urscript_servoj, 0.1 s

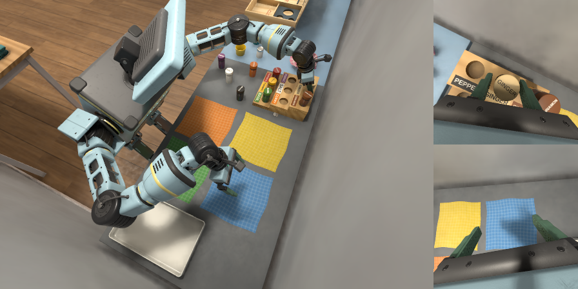R joints 136 32 -80 94 80 -86 47, 618 -122 223, 48 13 -87, 26 -97 0, 110. L joints -42 133 73 59 89 -68 31, 712 482 123, 42 14 -90, 31 -95 0, 56. Torso joints 326. Base. Camera 692 -337 927, -25 37 -89, 87 49 -4
servoj([2.3706, 0.5563, -1.3951, 1.6399, 1.4038, -1.4997, 0.8272]) # right
rq_move(0) # right
servoj([-0.7256, 2.3153, 1.2736, 1.0278, 1.5469, -1.1930, 0.5368]) # left
rq_move(125) # left
set_torso([0.326])
set_base([0.000, 0.000, 0.0000])

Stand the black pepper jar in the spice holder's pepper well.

servoj([-0.6890, 2.3226, 1.2755, 1.0167, 1.5584, -1.2296, 0.5241]) # left
set_base([0.000, 0.000, -0.0001])
